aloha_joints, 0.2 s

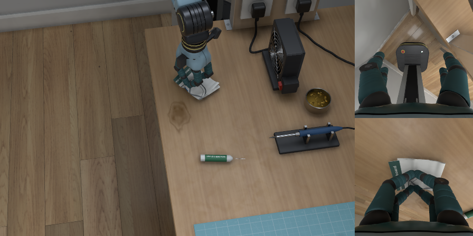R joints -19 27 30 78 -146 77 154, 251 -548 23, 0 0 -100, 99 -14 0, 0, tips 18 -4 131, 19 7 131, -19 5 131, -19 -6 131. L joints 5 -8 -40 90 -3 -99 130, 347 -17 101, 0 0 -100, 0 -100 0, 112, tips 19 66 131, 19 -66 131, -19 -66 131, -19 66 131. Torso joints 832. Camera 732 -1248 1121, -33 44 -83, 80 60 -1
[0.079, -0.141, -0.690, 1.570, -0.058, -1.722, 2.262, 1.00, 0.019, 0.066, 0.131, 0.019, -0.066, 0.131, -0.019, -0.066, 0.131, -0.019, 0.066, 0.131, -0.327, 0.476, 0.531, 1.358, -2.556, 1.336, 2.693, 0.00, 0.018, -0.004, 0.131, 0.019, 0.007, 0.131, -0.019, 0.005, 0.131, -0.019, -0.006, 0.131, 0.832]

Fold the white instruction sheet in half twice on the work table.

[0.079, -0.142, -0.690, 1.569, -0.059, -1.722, 2.262, 1.00, 0.019, 0.066, 0.131, 0.019, -0.066, 0.131, -0.019, -0.066, 0.131, -0.019, 0.066, 0.131, -0.322, 0.475, 0.528, 1.347, -2.557, 1.327, 2.690, 0.00, 0.019, 0.007, 0.126, 0.019, -0.009, 0.123, -0.019, -0.011, 0.123, -0.019, 0.011, 0.123, 0.832]
